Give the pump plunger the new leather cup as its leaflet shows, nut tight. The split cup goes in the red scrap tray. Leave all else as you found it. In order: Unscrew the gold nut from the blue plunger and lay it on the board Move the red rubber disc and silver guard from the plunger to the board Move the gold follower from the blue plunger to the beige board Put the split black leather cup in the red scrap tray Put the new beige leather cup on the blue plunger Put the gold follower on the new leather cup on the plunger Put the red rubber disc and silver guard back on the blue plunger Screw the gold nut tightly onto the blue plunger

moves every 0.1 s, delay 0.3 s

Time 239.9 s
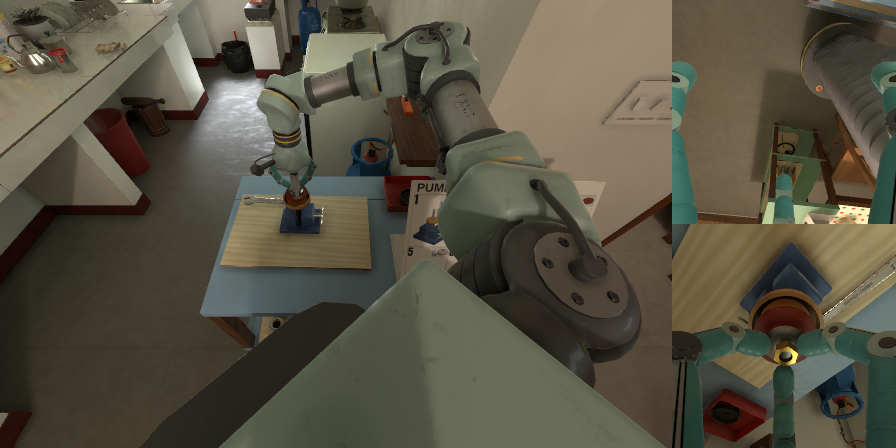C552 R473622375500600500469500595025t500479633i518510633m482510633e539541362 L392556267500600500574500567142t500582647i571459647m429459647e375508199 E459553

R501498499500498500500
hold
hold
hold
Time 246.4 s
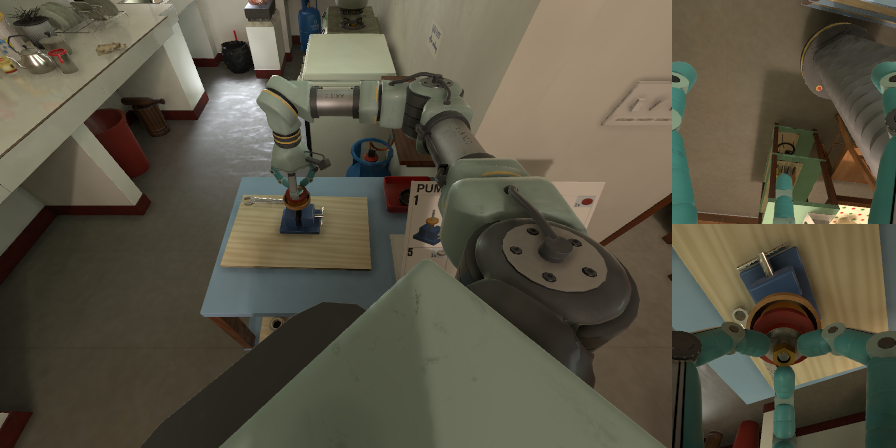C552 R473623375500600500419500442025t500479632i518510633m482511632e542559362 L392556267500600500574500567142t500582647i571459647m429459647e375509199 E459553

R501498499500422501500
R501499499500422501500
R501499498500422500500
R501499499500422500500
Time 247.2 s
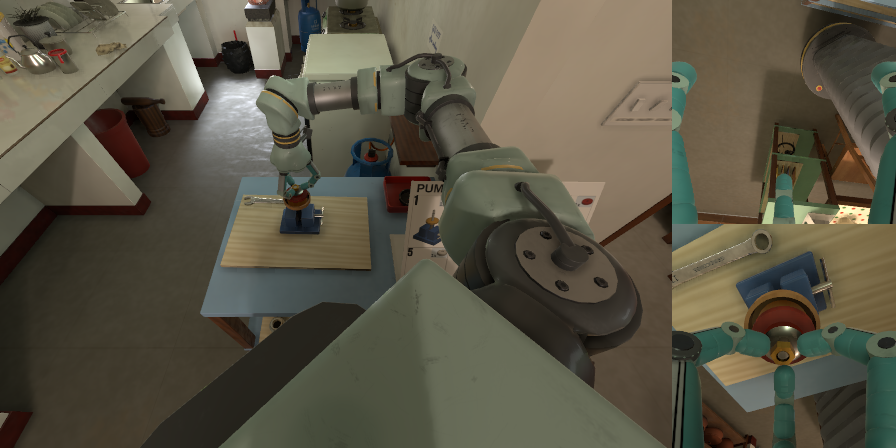C552 R473623375500600500568500427025t500479632i518510633m482511632e541551362 L392556267500600500574500567142t500582647i571459647m429459647e375509199 E459553

R501498499500422500500
R501498499500422501500
R501499499500422500500
R501499499500422500500
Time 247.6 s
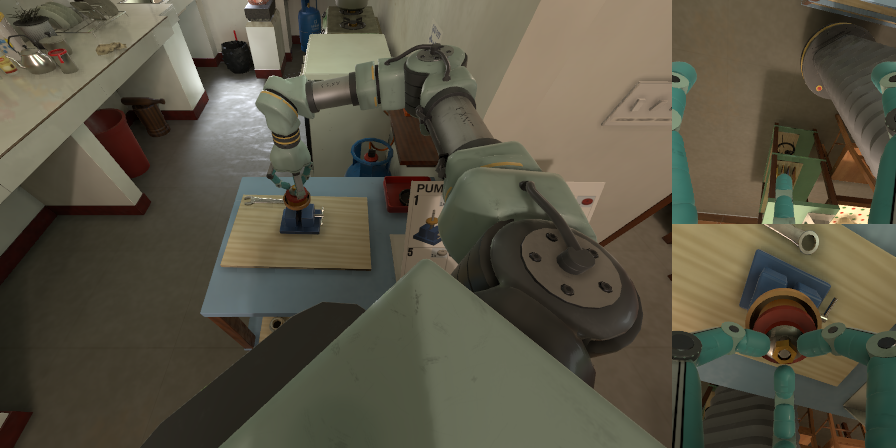C552 R473623375501600500600499498025t500479632i518510633m482511632e540548362 L392556267500600500574500567142t500582647i571459647m429459647e375509199 E459553

R500499499500422500500
R500499499500421500500
R500498499500421500500
R501498499500422500500
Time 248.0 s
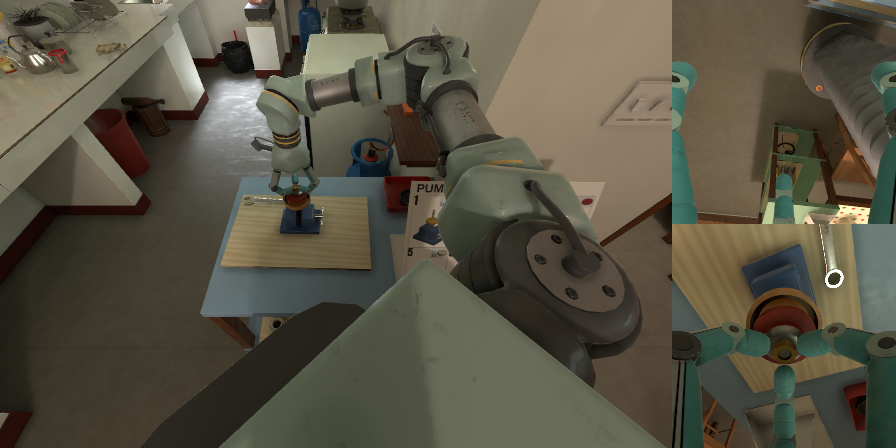C552 R473623375500600500571500570025t500479632i518510633m482511632e540545362 L392556267500600500574500567142t500582647i571459647m429459647e375509199 E459553

R501498499500426500500
R501498499500444500500
R501499499
hold
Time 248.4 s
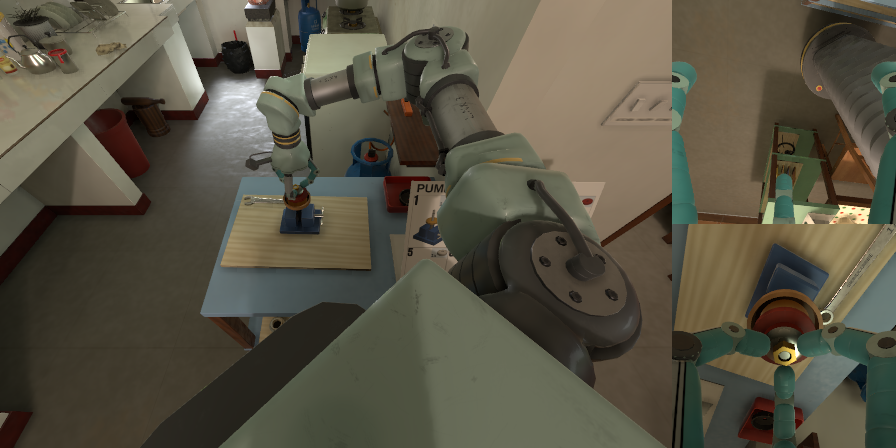C552 R472623375500600500498500600025t500479632i518510633m482511632e539542362 L392556267500600500574500567142t500582647i571459647m429459647e375509199 E459553

hold
hold
hold
Rt500504500i496498500m503498500
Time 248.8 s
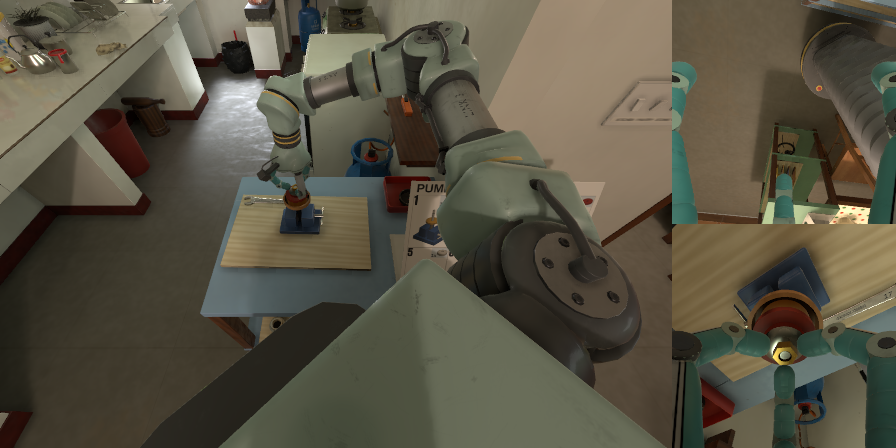C552 R472623375500600500452500588025t500479632i518510633m482511632e538541362 L392556267500600500574500567142t500582647i571459647m429459647e375509199 E459553

Rt500505500m504497500
Ri496497500
Rt500504500i495497500m504497500
Rt500503500m504498500
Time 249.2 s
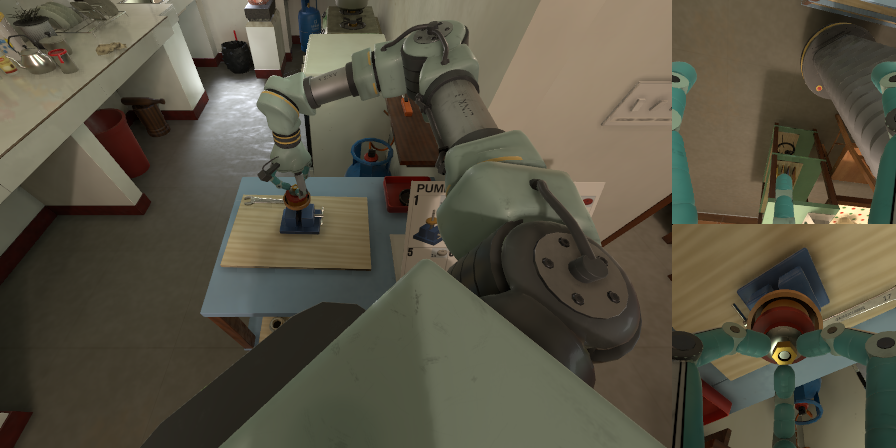C552 R472623376500600500451500587022t500481632i516509633m483510632e538541362 L392556267500600500574500567142t500582647i571459647m429459647e375509199 E459553

Rt500504500i500500499m504498500
Rt500500499i497499498m502499499
Rt500502498i494497496m504498496
R501499499500503500500i493496496m505497496
R501499499500522500500
R501498499500544500500
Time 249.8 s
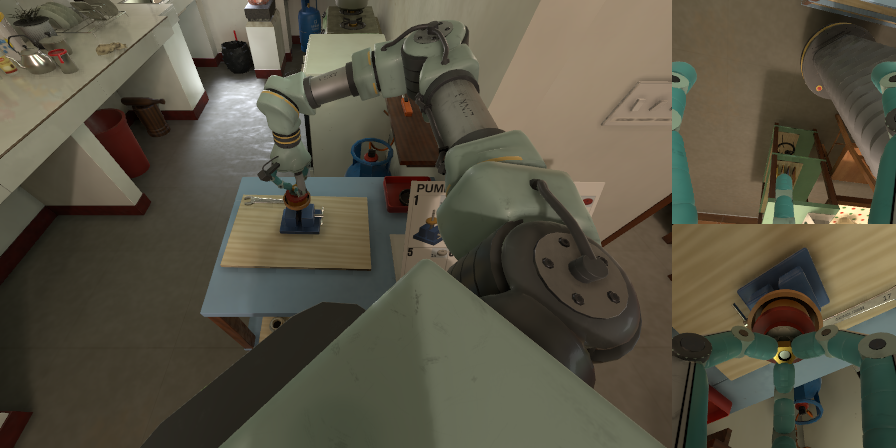C552 R472623376500600500451500587014t500485633i513508633m487508633e538541362 L392556267500600500574500567142t500582647i571459647m429459647e375509199 E459553

R501498498500563500500
R501498498500572500500m504498497
R501499498500576500500t500503498m505497497
R501499498500577500500i493497495m505497496e499506500
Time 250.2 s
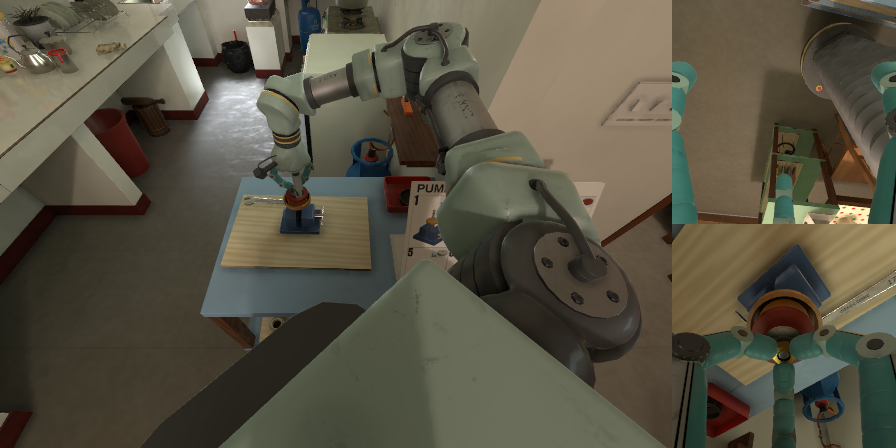C552 R472623376500600500473500596013t500485632i513507633m488507632e539541362 L392556267500600500574500567142t500582647i571459647m429459647e375509199 E459553

R501498498500578500500t500504497i492496495m506496496
R501498498500578500500
R501498498500578500500
R501498498501578500500
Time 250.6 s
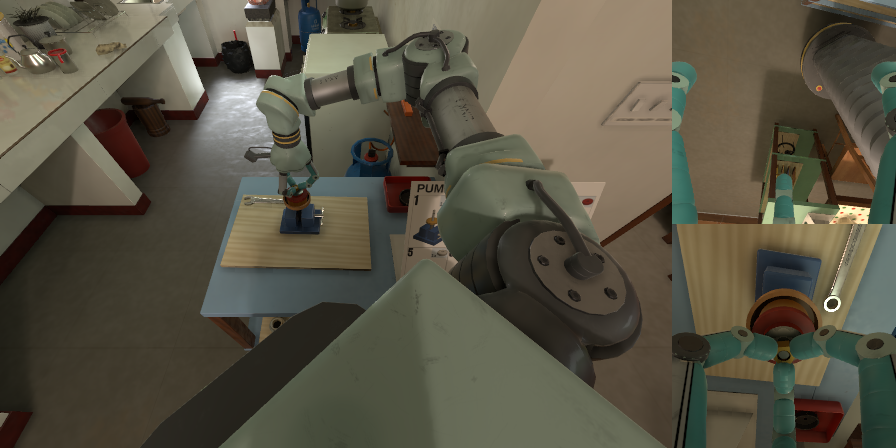C552 R473623375500600500548500588013t500485632i513507633m488507632e539543362 L392556267500600500574500567142t500582647i571459647m429459647e375508199 E459553

R501498498501578500500
R501498498501578500500
R501498498500578500500
R501498498500578500500
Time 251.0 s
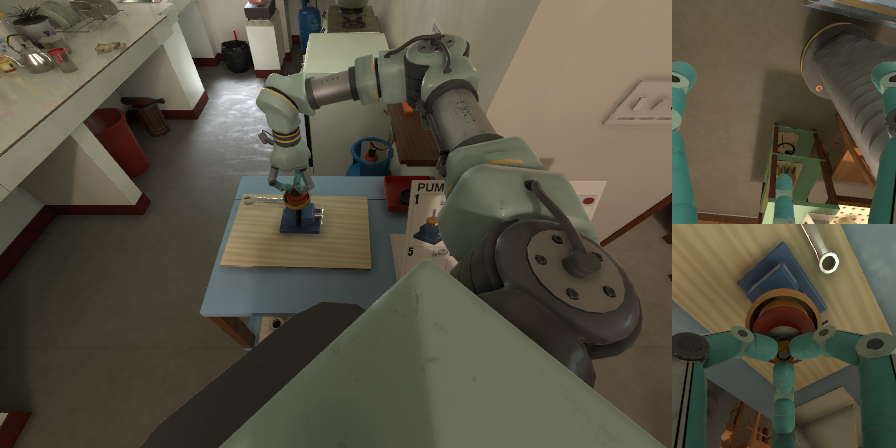C552 R473622375500600500593500537012t500485632i513507633m488507632e540545362 L392555267500600500574500567142t500582647i571459647m429459647e375508199 E459553

R501498499500578500500
R501498499500578500500
R501498499500578500500
R501498499500578500500
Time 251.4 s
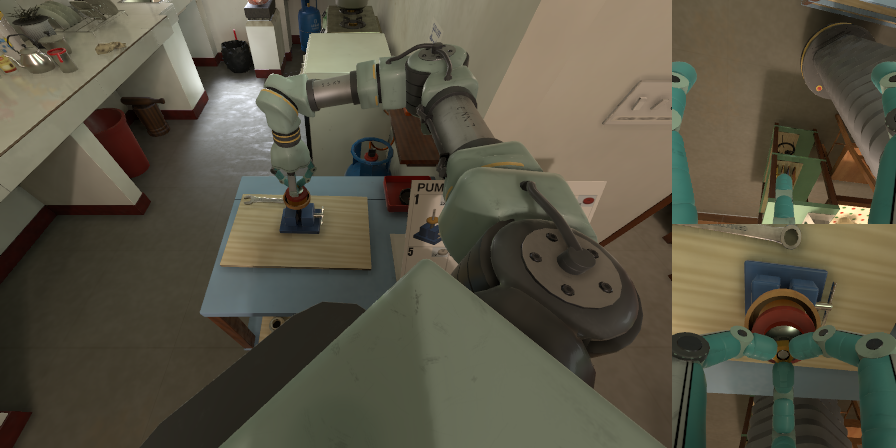C552 R473622375500600500587500450012t500485632i512506632m488506632e541548362 L392555267500600500574500567142t500582647i571459647m429459647e375508199 E459553

R501499499500578500500
R501499499500578500500
R501499499500578500500
R501499499500578500500
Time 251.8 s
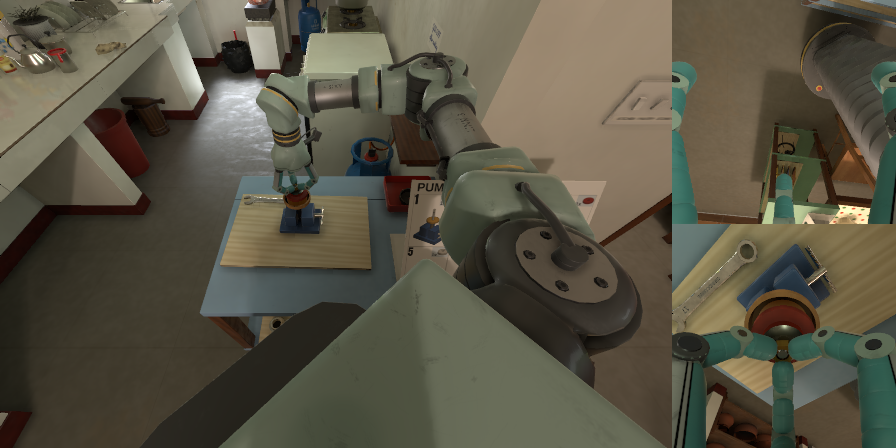C552 R473622375500600500524500403012t500485632i511506632m488506632e541551362 L392556267500600500574500567142t500582647i571459647m429459647e375508199 E459553

R501499499500578500500
R501499499500578500500i495496496
R501499499500578500500
R501500499500575500500
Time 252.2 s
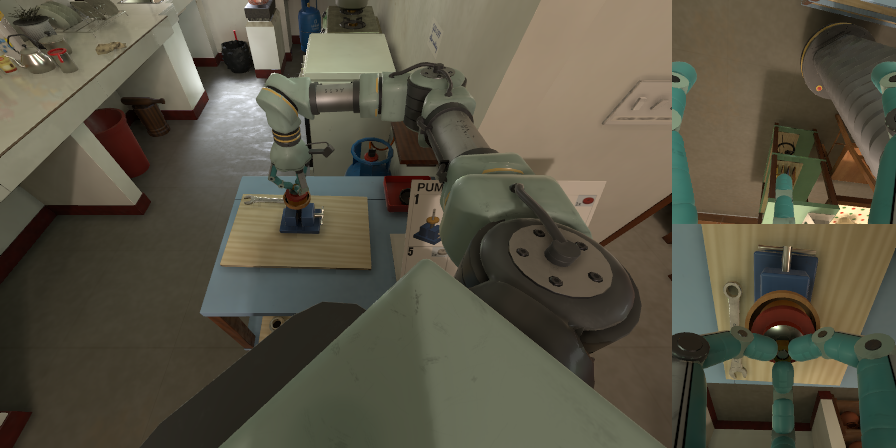C552 R472622375500600500456500410012t500485631i511506632m487506632e542555362 L392556267500600500574500567142t500582647i571459647m429459647e375508199 E459553

R502500499500556500500
R502500499500534500500
hold
hold
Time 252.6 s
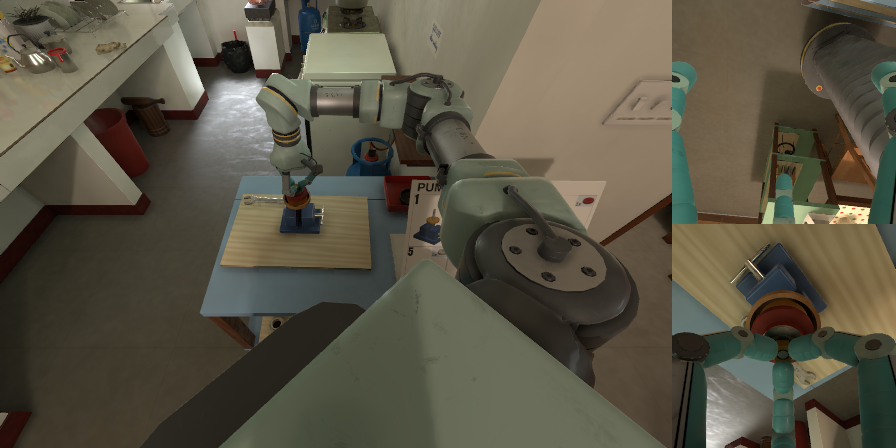C552 R472622375500600500403500478012t500486631i511507632m487507632e542560362 L392556267500600500574500567142t500582647i571459647m429459647e375508199 E459553

hold
hold
R501499499500500500500
hold
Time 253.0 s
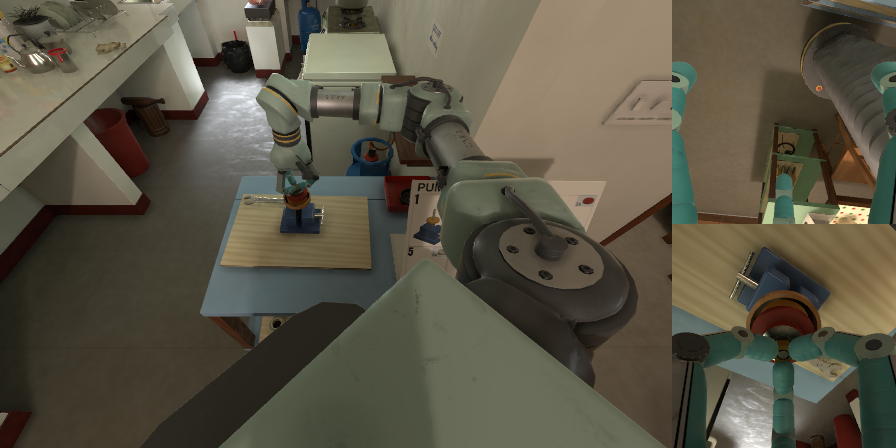C552 R472622375500600500400500498012t500486631i511507632m487507632e542561361 L392556267500600500574500567142t500582647i571459647m429459647e376508199 E459553

hold
hold
R501499499500500500500
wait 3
Rt500503498m506496495
Rt500501499i498498498m503498498
Rt500499500i500500501m500500501
Rt500498500i501501500m499501500
Rt500497500i503502500m497502500
Rt500496500i504502500m496502500
Rt500496500i506503500m495503500
Rt500497501
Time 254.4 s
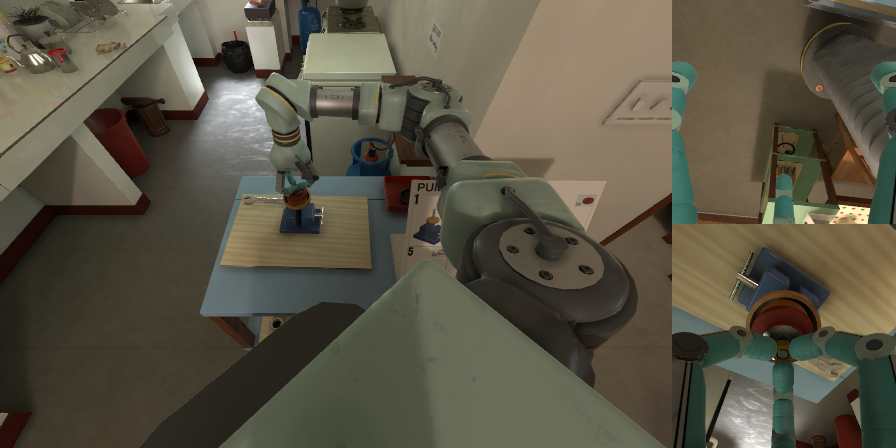C552 R472622375500600500400500499014t500484631i512507632m487507632e542561361 L392556267500600500574500567142t500582647i571459647m429459647e375508199 E459553

Rt500498501m498502500
hold
hold
R501498499500486500500
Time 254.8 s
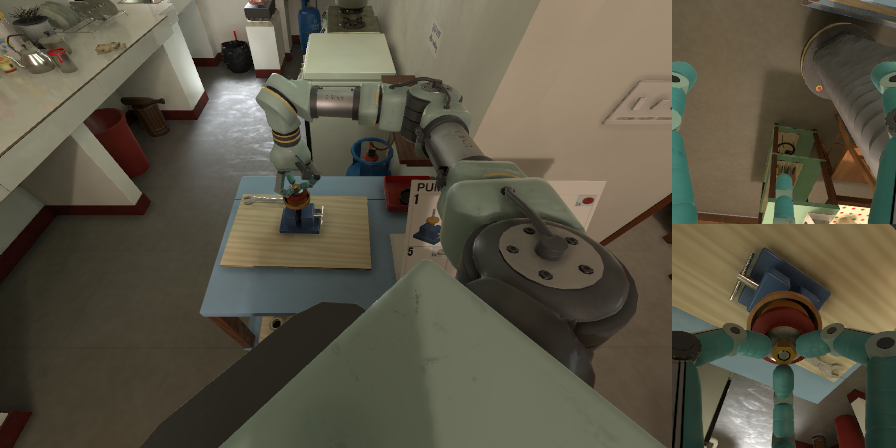C552 R472622375500600500400500499025t500480632i518510632m482510632e542561361 L392556267500600500574500567142t500582647i571459647m429459647e375508199 E459553

R501499499500464500500
R501499499500443500500
R501499499500430500500
R501499499500425500500
R501498499500423500500
